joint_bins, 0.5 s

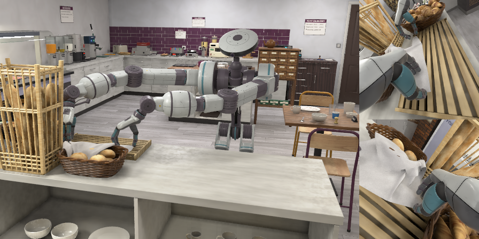R joints -52 115 61 41 135 -54 -49, 790 -814 989, 1 0 -100, 98 20 1, 34, tips 21 31 153, 30 85 155, 6 85 155. L joints 110 -23 -84 44 80 -54 -1, 726 -516 965, 0 0 -100, -38 93 0, 64, tips 22 -16 153, 30 -100 155, 6 -100 154. Torso joints 437. Camera 2397 190 1599, -94 -23 -27, -24 97 1

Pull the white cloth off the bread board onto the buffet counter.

129 127 128 129 127 128 128 73 128 128 128 128 128 128 128 128 128 128 128 128 128 128 127 126 66 129 109 125 128 140 126 128 135 127 128
